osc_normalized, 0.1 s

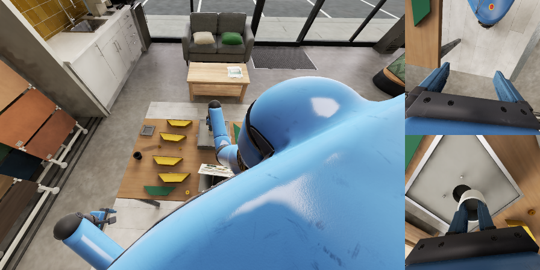R 472 -481 137, 0 1 -100, -21 98 1, 25. L 371 294 171, 0 0 -100, -75 66 0, 94. Base. Camera 83 -47 941, 41 -36 -84, -66 -75 0

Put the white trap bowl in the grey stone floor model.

[-0.007, -0.045, -0.024, -0.006, -0.001, -0.023, 0.39, 0.000, 0.000, 0.000, 0.000, 0.000, 0.000, -1.00, 0.000, 0.000, 0.000]
